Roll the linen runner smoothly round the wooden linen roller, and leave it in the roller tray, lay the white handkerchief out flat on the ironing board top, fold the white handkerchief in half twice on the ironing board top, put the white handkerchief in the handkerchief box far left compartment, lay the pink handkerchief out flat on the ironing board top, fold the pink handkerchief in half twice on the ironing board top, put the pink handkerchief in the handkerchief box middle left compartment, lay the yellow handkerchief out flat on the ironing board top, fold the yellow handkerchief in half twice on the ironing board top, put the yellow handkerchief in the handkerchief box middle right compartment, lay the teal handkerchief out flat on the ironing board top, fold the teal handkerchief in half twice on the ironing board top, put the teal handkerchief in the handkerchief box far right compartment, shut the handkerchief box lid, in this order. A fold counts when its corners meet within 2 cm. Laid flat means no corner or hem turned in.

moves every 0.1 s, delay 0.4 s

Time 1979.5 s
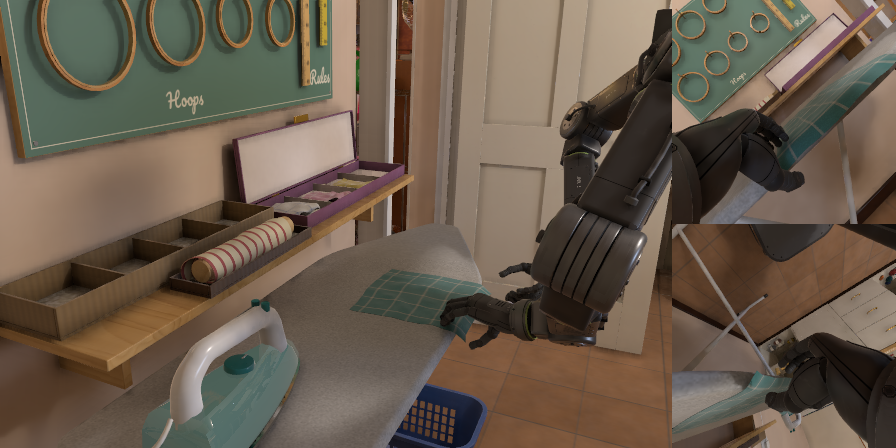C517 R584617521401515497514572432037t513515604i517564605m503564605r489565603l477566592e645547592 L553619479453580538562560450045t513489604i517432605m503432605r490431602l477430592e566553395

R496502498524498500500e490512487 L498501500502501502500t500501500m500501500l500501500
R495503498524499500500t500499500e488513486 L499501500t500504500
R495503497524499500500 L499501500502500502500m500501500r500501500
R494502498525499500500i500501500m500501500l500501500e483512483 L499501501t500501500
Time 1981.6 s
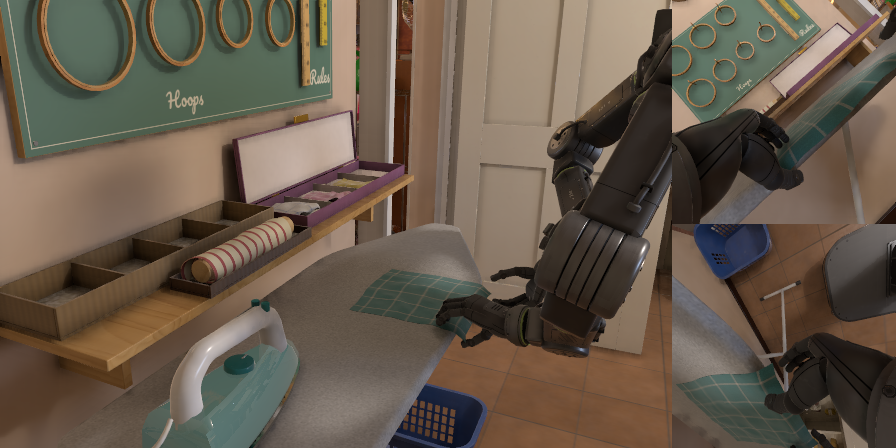C517 R579619520401515503515599499040t512513604i518566605m503566605r489566602l477568592e634557580 L551619481449574543558567453040t512487604i517434605m503434605r490434602l477432592e567555396

R494500504 L498500501
R495500504i500499500m500499500 L498500500t500499500r500502500l500502500
R497498503 L498498500i500501500m500501500r500501500l500501500
R499497501t500501500l500499500 L499497500i500501500m500501500l500502500
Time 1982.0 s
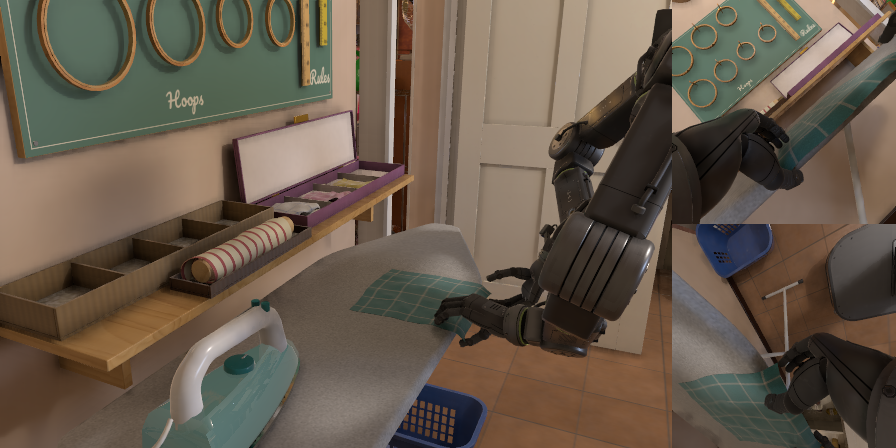C517 R577619521401514503514599500040t512513604i518566605m503566605r489566602l477568592e635557580 L550619481448574543557567453040t512487604i517434605m503434605r490434602l477432592e568556395

R500495500 L500496500l499500500
R501493500 L501495500
R500492500i500499500r500499500 L502494500t500499500r500501500l500501500
R501492500 L502493500r500500499l501500500
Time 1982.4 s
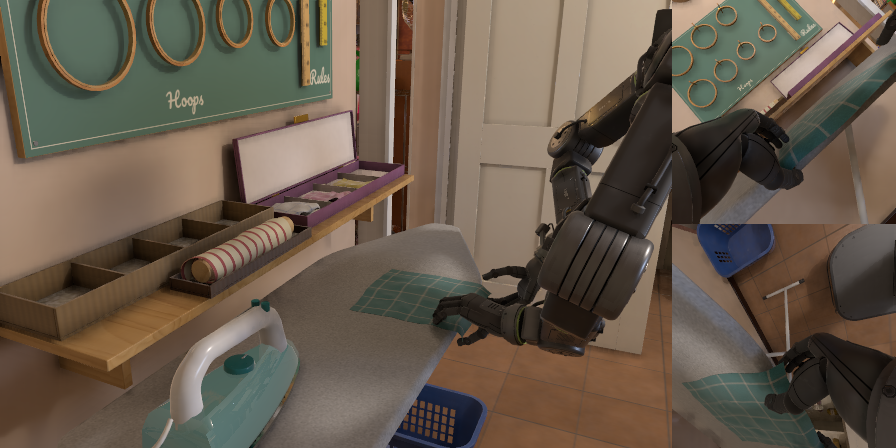C517 R575619522401514503514599500040t512513604i517565605m503565605r489566602l477568592e635557581 L550619481448574543557567453039t513486604i517435605m503435605r490435603l477433592e568555395

R501493500 L501493499
R502494500m500499500 L501493499
R502493500t500501500l500499500 L501493499i500501500m500501500l500501500
R501493500 L501494499r500500501
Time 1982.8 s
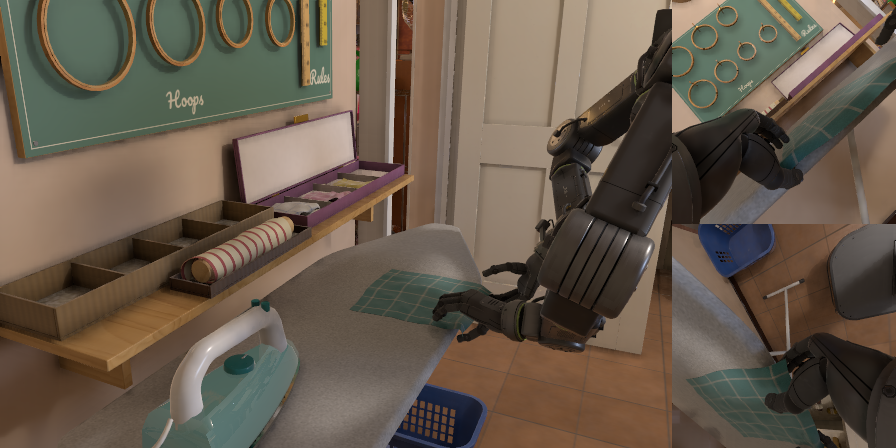C517 R575617522401514503514599500038t512514604i517565605m503565605r489565602l477567592e634556581 L550617481448574543557567453038t513486604i517435605m503435605r490435602l477434592e567555395

R501492501 L501494498i500501500m500501500r500501501
R501493500 L501494499
R501494500t500501500i500498500m500498500r500498500l500498500 L502495499t500499500i500502500m500502500r500502500l500501500
R501496499500500496500t500504500m500499500r500494500l500494500 Lt500496500m500501500r500506500l500506500
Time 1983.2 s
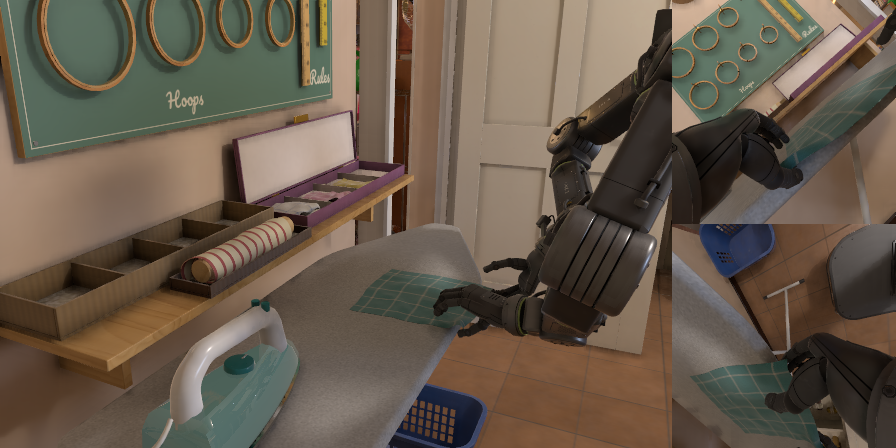C517 R575614522401514503514599500038t512514604i517564605m503564605r490565603l477566592e634555582 L550614481448574543557567453038t513486604i517435605m504435605r490435602l477434592e567553394

R501498500500499492500t500501500m500499500r500498500l500499500 L502498500t500499500i500501500m500501500r500502500l500501500
R500498500500498487500t500503500i500498500m500499500r500496500l500496500 Lt500498500i500501500m500501500r500504500l500504500
R499498500500497485500t501509498i500494499m500497499r500496500l500496500 L501500500t500491498i500505499m500503499r500504500l500504500
R498498501500497484500t500501500i500499500m500499500r500499500l500499500 L501501499t500499500i501500500m499500500r500501500l500501500
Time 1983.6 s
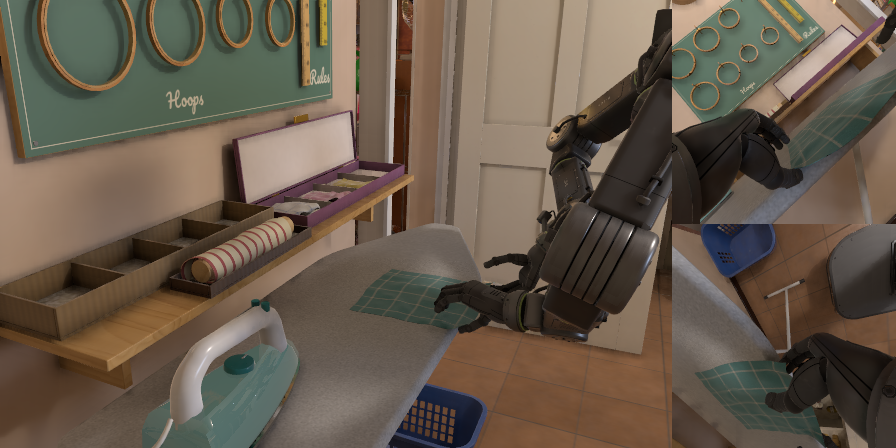C517 R576612522401514503514599500036t513515604i517563605m503563605r490564603l477565592e635554583 L550613480448574543557567453036t513485605i517437605m504437605r490436602l477435592e567552393

R497498500500497484500t500506499i500496499m500498499r500496500l500497500 L502501499t500494499i500503500m500502500r500503500l500503500
R497498500500497484500t499498501i500500501m500500501r500501500l500501500 L502501498t500502501i500499501m500500501r500499500l500499500
R497499500500496484500t500501500i500499500m500499500r500498500l500497500 L503501499t500499500i500501500r500502500l500502500
R496499501500496485500t500507499i500496500m500498500r500497500l500497500 Lt500493499i500504499m500502499r500502500l500503500
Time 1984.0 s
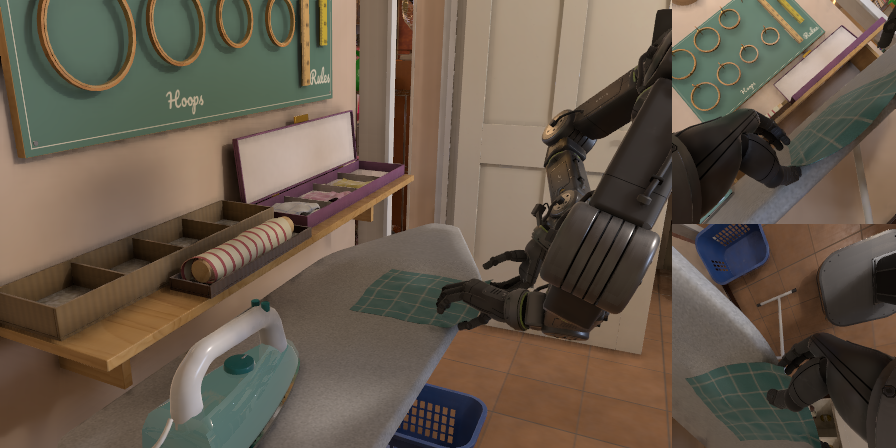C517 R575612522404526501526596500027t513521604i517559605m503561605r490558603l477560592e632551584 L550612480448574543557567453027t513479604i517440605m504439605r490442602l477440592e567552392

R496500501500497485500t500500501i500499500m500497500r500500499l500501500 L502500499t500501500i500501500m500501500r500500499l500501500
R497500501500498488500t500505499i500496499m500498500r500497500l500497500 Lt501494498i500504499m500503499r500503500l500503500
Rt500496501i500502500r500503500l500502500 Lt500503501i500499501m500500501r500498500l500498500
Rr500502500 Lt500498500i500501500m500501500r500502500l500501500
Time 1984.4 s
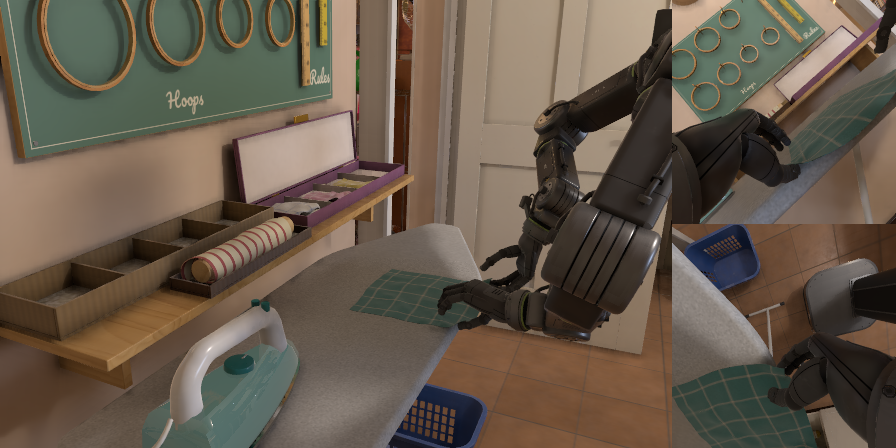C517 R575612522410544497544590502024t513523604i517557605m503560605r490557603l477558592e626545585 L551612480448574543557567453025t513478604i518441605m503439605r490443602l477442592e567552392

L501501500t500504501i500499500m500501500r500498500l500497500
Rt500498500
Lr500498500
hold
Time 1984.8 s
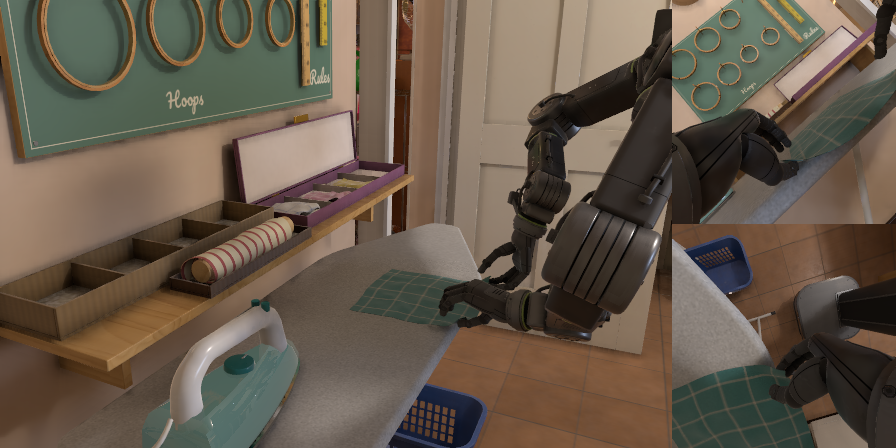C517 R574612523415553496553585503021t513524604i517556605m503558605r489556602l476558592e623542585 L551612480448574543557567453022t513476604i518443605m503441605r490444602l477442592e567552392

hold
R500501500
R499501500500499500500
R498501500
R497502500
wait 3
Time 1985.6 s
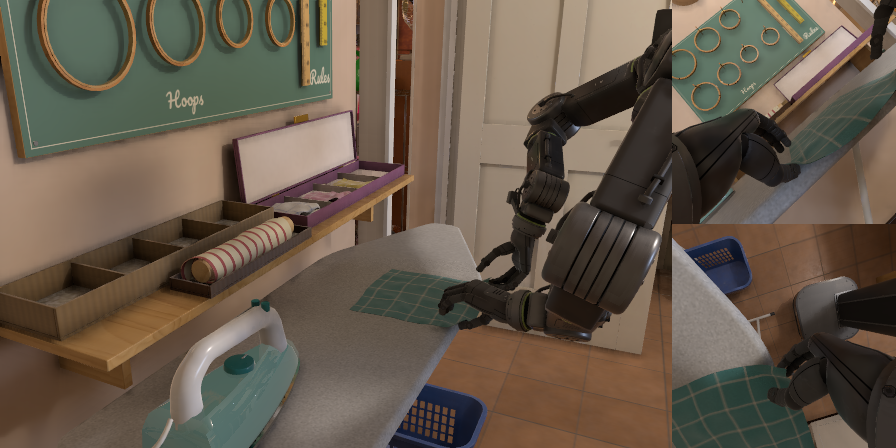C517 R574612523415553496553585503025t513521604i517558605m503558605r489558602l476559592e623542585 L551612480448574543557567453024t513479604i518442605m503442605r490442602l477440592e567552392

hold
R501502501t500504500i500496500m500496500r500496500l500496500 L502502499t500496500i500503500m500504500r500504500l500504500
R501503501t500504499i500499500m500499500r500495500l500495500 L503504498r500505500l500505500
R501504501t501511497i500495499m500498499r500495500 L504505498t500496500i500503500m500505500r500505500l500505500
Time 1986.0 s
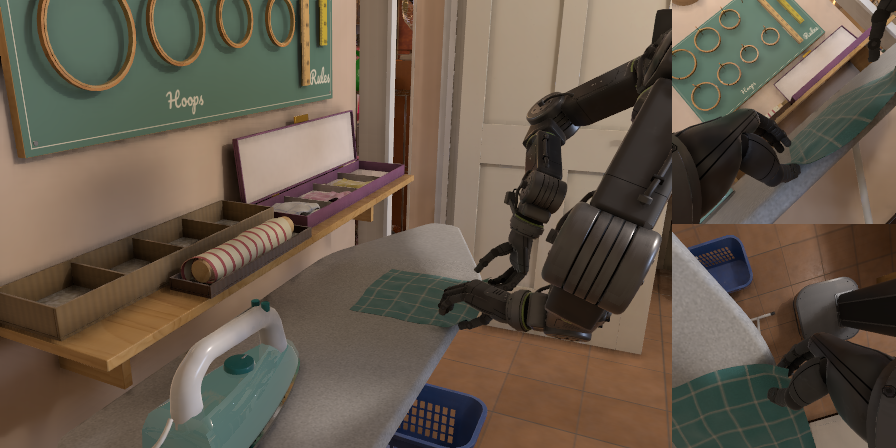C517 R573612523415553495553585503025t513521604i517558605m503558605r489558602l476559592e622541585 L551612480448574543557567453024t513479604i518442605m503442605r490442602l477440592e567552392

R502504500t500503500i500497500m500496500r500497500l501496500 L504505497t500497500i500503500m500505500r500505500l500505500
R502504500i500496500r500495500l501494500 L504505498t500497500i500503500m500505500r500505500l500505500
R503504500t499499502i500497501r500495500 L504506498t500497500i500503500m500505500r500505500l500506500
Rt500502501i500496500m500495500r500495500l500495500 Lt499497500i500503500m500505500r500505500l500506500
Rt500504500i500495500m500495500r500495500l500495500 Lt499497500i500503500m500505500r500505500l500506500
